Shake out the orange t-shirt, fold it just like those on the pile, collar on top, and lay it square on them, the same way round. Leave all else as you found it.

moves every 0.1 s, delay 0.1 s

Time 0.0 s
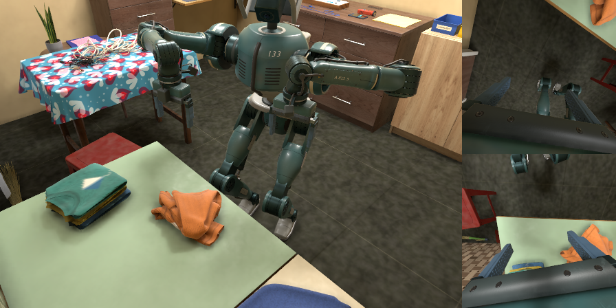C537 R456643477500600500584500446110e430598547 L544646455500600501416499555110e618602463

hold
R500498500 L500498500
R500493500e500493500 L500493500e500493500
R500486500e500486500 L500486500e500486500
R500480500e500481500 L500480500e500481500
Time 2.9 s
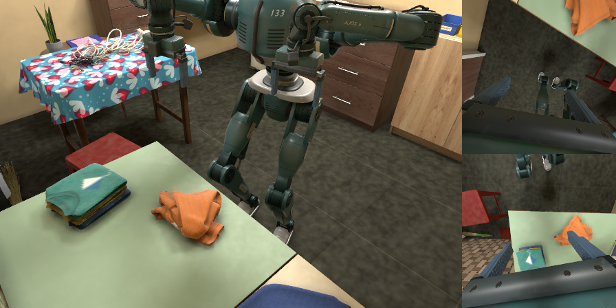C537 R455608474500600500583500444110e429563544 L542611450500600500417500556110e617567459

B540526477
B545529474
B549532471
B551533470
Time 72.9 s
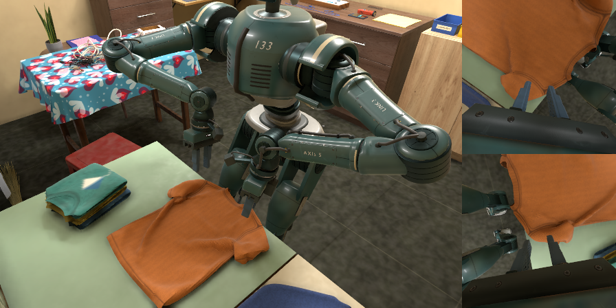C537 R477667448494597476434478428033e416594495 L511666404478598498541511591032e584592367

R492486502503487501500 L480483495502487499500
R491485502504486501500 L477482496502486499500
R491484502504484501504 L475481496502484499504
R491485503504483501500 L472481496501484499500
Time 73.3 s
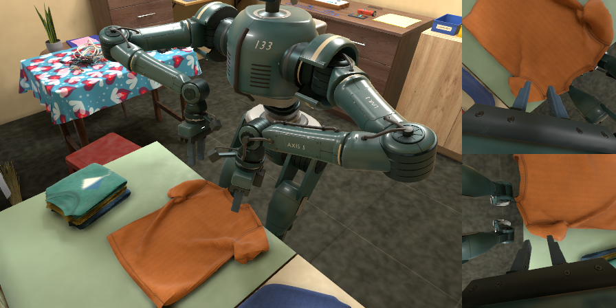C537 R474660449497598480449482416033e414587499 L502659402481598497523507597032e575589365

R490485503504483501504 L471481496501484499500
R489485503504483501500 L470481496502483499500e468489500
R489485504504482501500e498484511 L469481496502483499503e468487502
R490485504504482501500 L469481496502483499500
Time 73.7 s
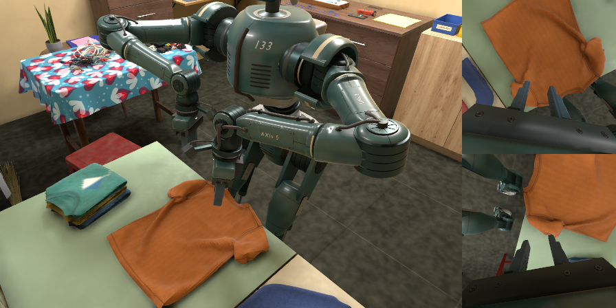C537 R470654450500599486473486405038e413581504 L490651401485599495498505600036e562585364

R489485503504482501504 L469481497502482499500
R490487503503482502500 L469482497502483499500
R490487504503483502500 L469483497502484499504
R490488504503483501500 L470484498501484499500
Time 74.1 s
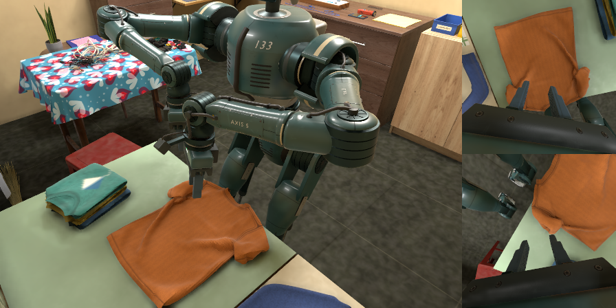C537 R465647452501600491500491400042e412575508 L476642399488599494472502596039e548581366

R490488503503484501503 L471485498501485499500
R491489503503486501500 L473485498501486500500
R492490503503486501500 L475487498501487500503
R493491502503487501500 L478489498501489500500
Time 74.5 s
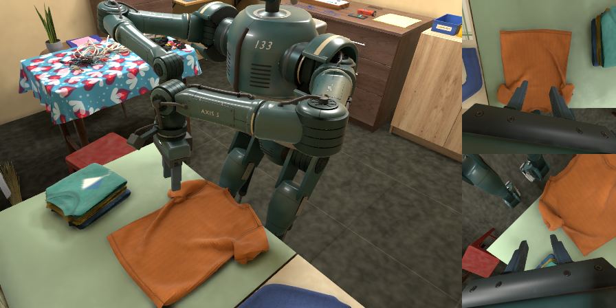C537 R461642454501600496524495403045e412573512 L463636398491599494451501587043e536578369

R493492502502490501503 L480490499501490500500
R494494502501492501500 L483491499501492500500
R496495502501493501500 L487493499501493499503
R498497501501495501500 L491496499500495500500
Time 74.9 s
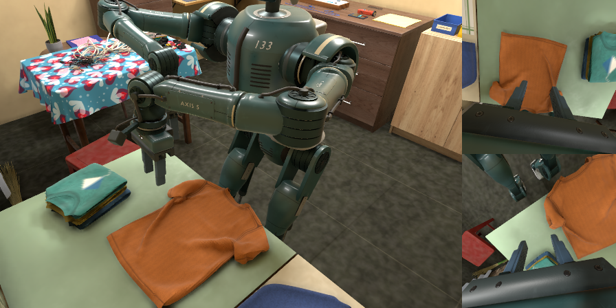C537 R458639454500600499539499408048e412572514 L455631397493600494438500578046e528576373

R498498500501497500500 L494498499500497500500e494495504
R499499500501498500500
R499500501500499500503 L499499500
R500500500500500500500
